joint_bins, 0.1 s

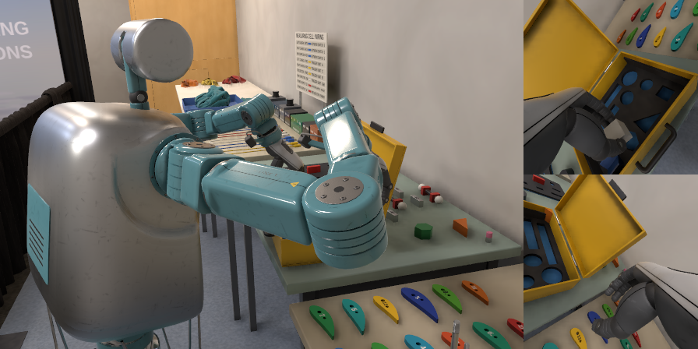R joints 91 89 -63 138 74 -77 51, 429 -333 982, 0 0 -100, 100 0 0, 44, tips 15 17 125, 21 76 126, 4 76 125. L joints 92 10 -74 106 63 -94 49, 446 -45 927, -13 20 -97, -75 62 22, 25, tips 15 -26 124, 20 -66 126, 5 -67 125. Torso joints 213. Base. Camera -241 -871 1347, 57 76 -33, 79 -61 -5

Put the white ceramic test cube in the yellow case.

128 128 128 128 128 128 128 115 128 128 128 128 128 128 128 128 128 128 128 128 128 128 128 128 27 128 128 128 128 128 128 128 128 128 128 127 113 134
